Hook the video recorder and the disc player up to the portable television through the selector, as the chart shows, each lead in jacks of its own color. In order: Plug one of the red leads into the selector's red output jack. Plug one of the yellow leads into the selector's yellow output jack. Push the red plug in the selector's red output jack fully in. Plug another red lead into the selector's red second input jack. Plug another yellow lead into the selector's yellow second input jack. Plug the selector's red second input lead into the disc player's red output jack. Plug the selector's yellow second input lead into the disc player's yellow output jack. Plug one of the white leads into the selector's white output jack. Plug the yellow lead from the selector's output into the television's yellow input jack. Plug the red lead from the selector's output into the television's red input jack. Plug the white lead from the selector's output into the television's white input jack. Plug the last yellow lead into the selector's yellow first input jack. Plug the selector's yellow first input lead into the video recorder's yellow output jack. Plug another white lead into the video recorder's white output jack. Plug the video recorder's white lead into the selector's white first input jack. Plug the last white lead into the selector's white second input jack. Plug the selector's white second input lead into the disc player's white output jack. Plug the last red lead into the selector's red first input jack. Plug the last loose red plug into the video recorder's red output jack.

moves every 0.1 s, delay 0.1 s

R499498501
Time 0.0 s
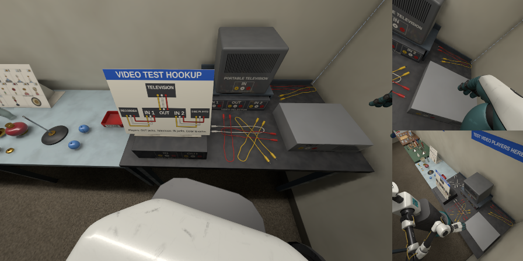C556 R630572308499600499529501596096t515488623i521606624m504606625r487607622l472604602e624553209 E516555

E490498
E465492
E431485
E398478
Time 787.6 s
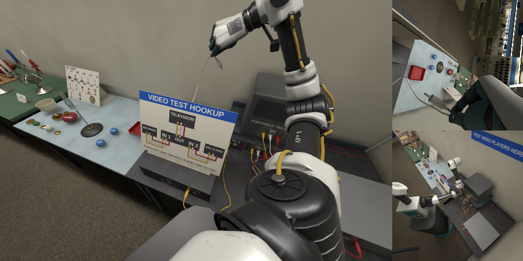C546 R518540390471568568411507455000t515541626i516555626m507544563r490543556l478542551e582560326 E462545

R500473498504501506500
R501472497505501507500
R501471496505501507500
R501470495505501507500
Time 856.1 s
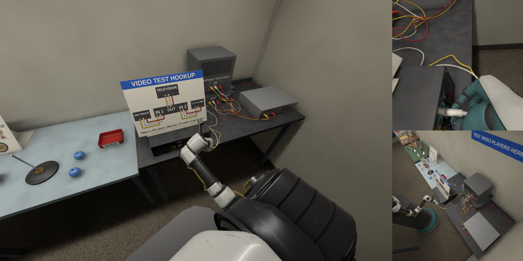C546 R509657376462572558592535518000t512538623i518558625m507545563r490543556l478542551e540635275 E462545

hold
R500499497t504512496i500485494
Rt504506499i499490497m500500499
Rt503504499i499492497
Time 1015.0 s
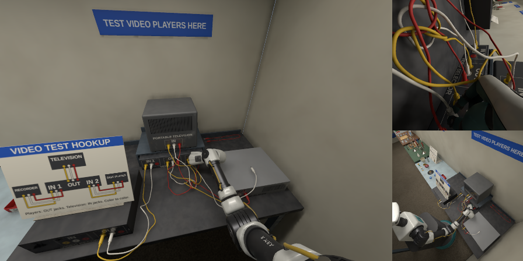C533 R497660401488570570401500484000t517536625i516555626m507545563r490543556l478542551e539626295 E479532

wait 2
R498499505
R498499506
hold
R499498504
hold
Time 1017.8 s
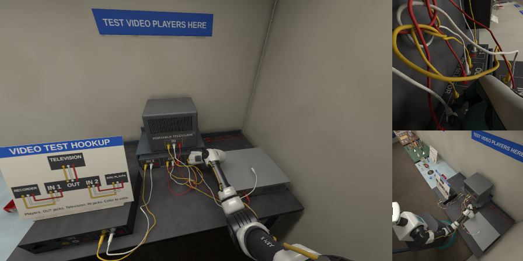C534 R497659400488569571401500484000t516537625i520556627m507546562r490543556l478542551e540626294 E479532

Rt500503499i499496499
Rt500499500i501501500
Rt501496500i501503500
Rt501495500i501505499m500500501r500500501
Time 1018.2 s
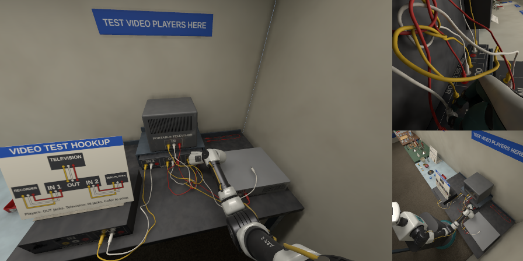C534 R497659400488569571401500484001t515536625i520558627m507546562r490543556l478542551e540626294 E479532

Rt501492500i499508499m500499505r500500503l501498503
Rt500496500i497506499m500498507r500498505l501498505
Rt499499500i496502499m499498507r501496505l500499504
Ri497499500m499500506r500498505
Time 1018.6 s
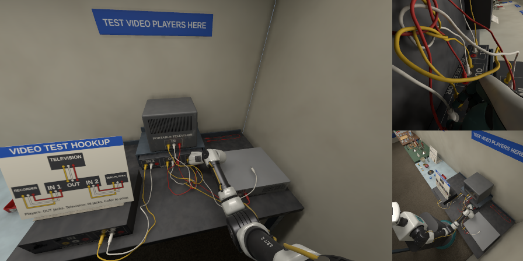C534 R497660400489570571401500484011t516529625i518565626m507544568r490542560l479540555e540626294 E479532

Rm500500504r500499505l500500502
Rr500501503
R499498499m500500502r500500502l500500502
Rl500500502
hold
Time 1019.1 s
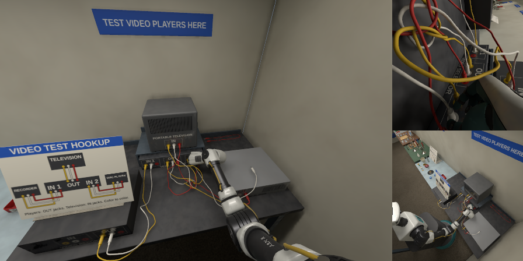C534 R497660400488570571401500484009t515530625i516564626m506543574r490540566l478540558e539626294 E479532

R500494497
R501488495
R503481492
R504477492
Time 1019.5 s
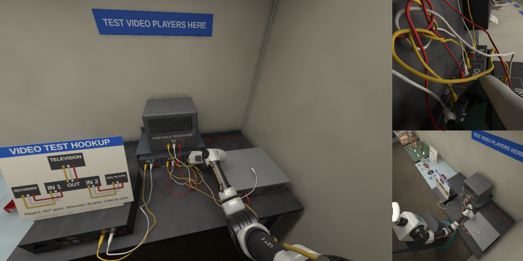C534 R497656399488570571401500484009t515530625i516564626m506544574r490540566l478540559e541627293 E479532

R508473493
R513472494
R519474497499499499500
R523478499498498499500
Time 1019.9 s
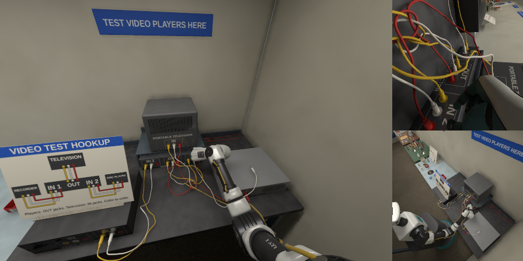C534 R501647397489570571401500484009t515530625i516564626m506544574r490540566l478540559e544627293 E479532

R527481502498498500500
R529484502498498500500
R530486503498499500500
R530488504498499499500
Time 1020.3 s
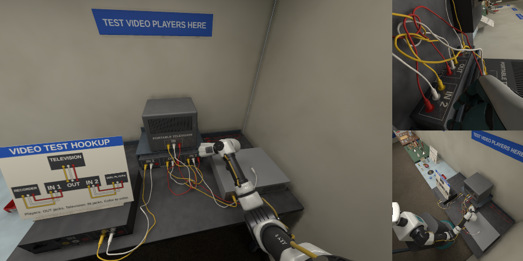C534 R512641397487572569402501481009t515530625i516564626m506544574r490540566l478540559e554624296 E479532

R529491505
R525492504
R520494503
R515495502
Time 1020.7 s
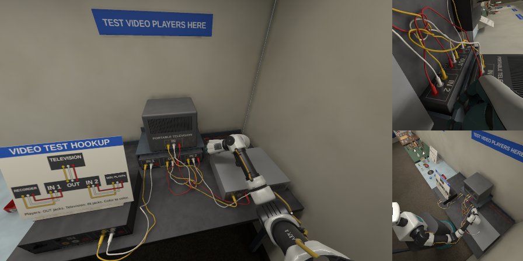C534 R523638399487573567402501481009t515530625i516564626m506544574r490540566l478540559e564619298 E479532

R509496501
R504497500
hold
hold
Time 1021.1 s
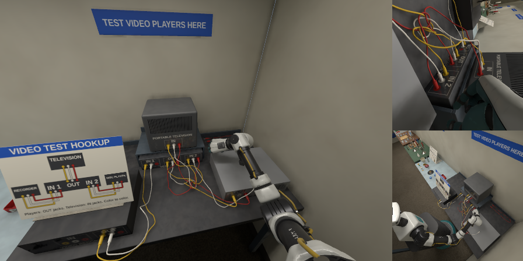C534 R526637400487573567402501481009t515530625i516564626m506544574r490540566l478540559e567617298 E479532

hold
B497499498
B489495494
B478490488
B468486483
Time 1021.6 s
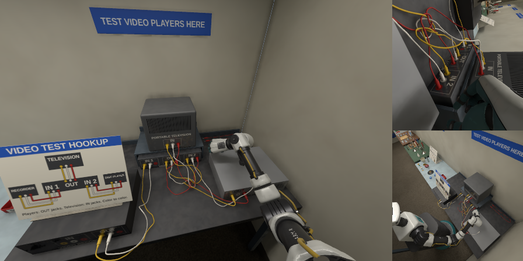C534 R527638400488573567402501481009t515530625i516564626m506544574r490540566l478540559e568617298 E479532

B460483478
B455481475
B453480474
B455481475
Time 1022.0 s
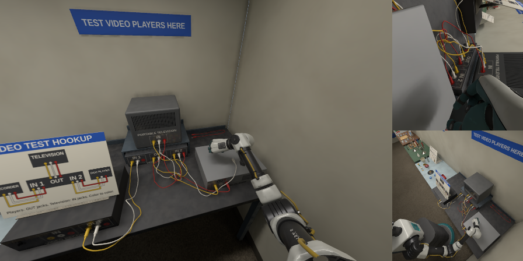C534 R527637400487573568402501481009t515530625i516564626m506544574r490540566l478540559e566617300 E479532

B459483477
B466486481
B475489486
B487494492
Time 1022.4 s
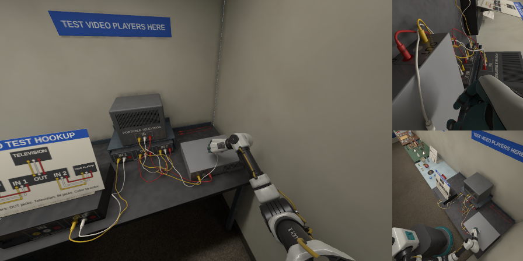C533 R526637401487572568402501481009t515530625i516564626m506544574r490540566l478540559e565617301 E479532

R497500502500500500500
hold
hold
hold
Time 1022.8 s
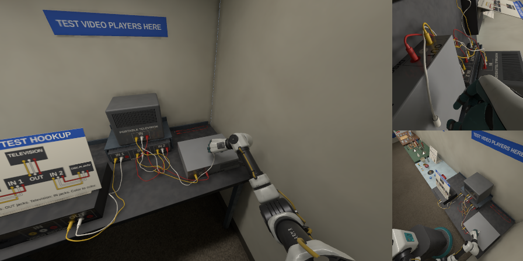C534 R526637400487573568402501481009t515530625i516564626m506544574r490540566l478540559e567617298 E479532

hold
hold
hold
hold
